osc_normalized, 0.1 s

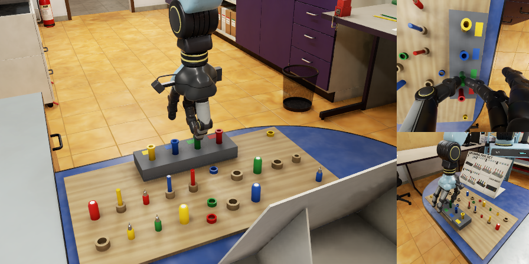R 685 -344 102, 5 -6 -100, 79 -61 7, 4, tips 0 -15 176, 30 95 176, 0 12 178, -30 95 176. Camera 254 378 566, 44 -75 -49, -87 -49 -3

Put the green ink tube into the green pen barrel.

[0.000, -0.004, -0.009, 0.000, 0.000, 0.000, 1.00, 0.000, 0.000, 0.000, 0.000, 0.000, 0.000, 0.000, 0.000, 0.000, 0.000, 0.000, 0.000]
